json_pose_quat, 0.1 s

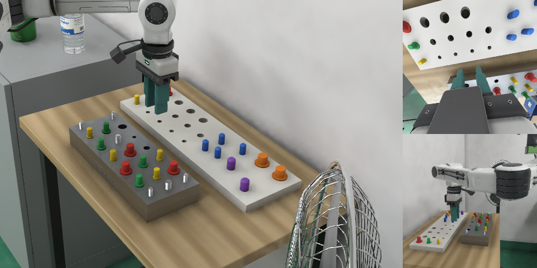R 759 94 894, -1 0 -100, 0 -100 0, 29. Base. Camera 120 -882 1560, 52 66 -54, 80 -59 5
{"arm": {"position": [0.759, 0.094, 0.894], "rotation": [0.002, 1.000, 0.000, -0.003], "gripper": 0.029}, "base": [0.000, 0.000, 0.000]}

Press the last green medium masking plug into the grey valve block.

{"arm": {"position": [0.785, 0.138, 0.893], "rotation": [0.000, 1.000, 0.000, -0.002]}}
